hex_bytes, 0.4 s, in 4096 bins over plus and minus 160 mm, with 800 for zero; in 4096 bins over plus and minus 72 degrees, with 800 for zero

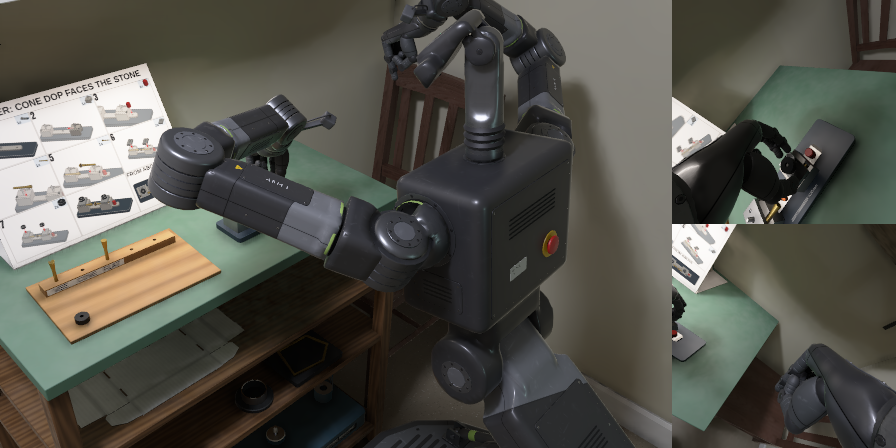R 142 556 1433, 0 100 0, -72 0 69, 0, tips 22 44 80, 18 48 125, 6 44 75, -10 40 66, -22 38 59. L -115 737 1263, 0 100 0, 39 0 -92, 35, tips 15 -21 124, 23 -72 126, 6 -71 125, -10 -41 64, -21 -39 59. Camera 810, 1 55 83, 100 -2 0

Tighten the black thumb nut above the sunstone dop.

7FE7F97FE800800800FFF8008008008008008008008008008008008008008008008038028038018022E1A19800800800800800800800800800800801817800800800
